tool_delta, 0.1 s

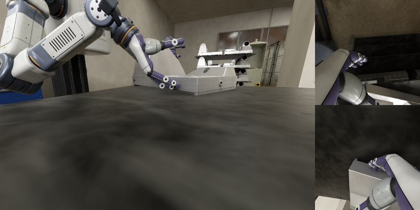R 56 -23 386, 98 8 17, -7 100 -2, 96, tips 15 -12 123, 21 106 124, 4 106 125, -10 109 121, -28 104 102. L 136 -49 903, 20 36 -91, 8 -93 -35, 96, tips 15 12 123, 21 -106 124, 4 -106 125, -13 -107 122, -28 -104 102. Base. Camera 767, 0 24 97, 100 0 0

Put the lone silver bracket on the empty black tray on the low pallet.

R491498526501496500500t500500500i500500500m500500500r498498501 L499492504497502499500 B500500500
